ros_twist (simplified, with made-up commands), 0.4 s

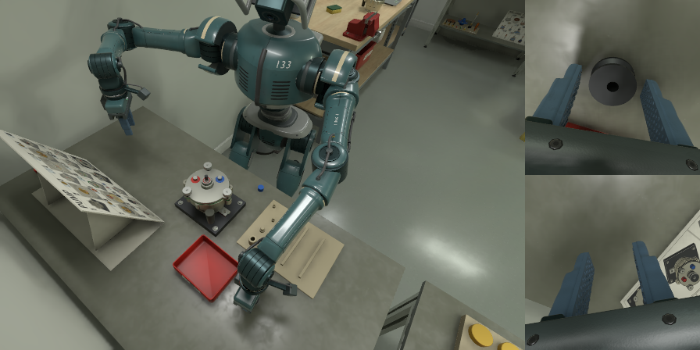R 395 -340 171, 1 0 -100, 83 56 1, 38. L 640 234 21, -1 -1 -100, 100 -4 -1, 56. Base. Camera 834 307 777, -59 -23 -77, -43 90 6

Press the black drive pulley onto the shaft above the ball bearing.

right_twist: {linear: {x: 0.000, y: 0.000, z: 0.000}, angular: {x: 0.00, y: 0.00, z: 0.00}}
right_gripper: {position: 0.038}
left_twist: {linear: {x: 0.000, y: -0.001, z: -0.017}, angular: {x: 0.00, y: 0.00, z: 0.00}}
left_gripper: {position: 0.056}
cmd_vel: {linear: {x: 0.000, y: 0.000}, angular: {z: 0.000}}
